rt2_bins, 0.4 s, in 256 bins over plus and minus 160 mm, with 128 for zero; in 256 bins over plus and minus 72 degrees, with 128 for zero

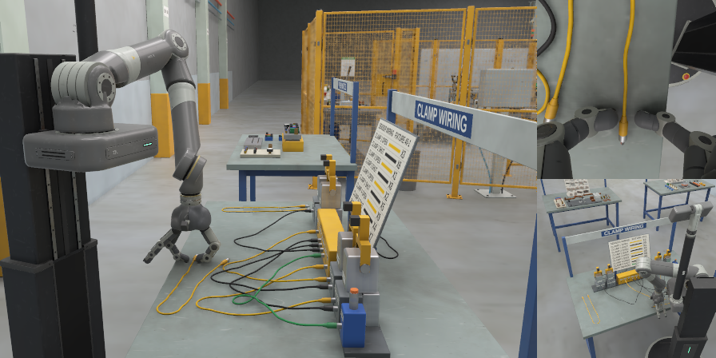R 212 217 854, 0 0 -100, -96 -29 0, 19, tips 0 -22 158, 30 124 157, 0 20 160, -30 125 157. Base. Camera 933 -948 1409, -37 90 -22, 92 38 0

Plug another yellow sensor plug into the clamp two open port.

0 128 128 127 128 128 128 241 128 133 128 128 128 128 128 124 128 128 128 128 128 128 128
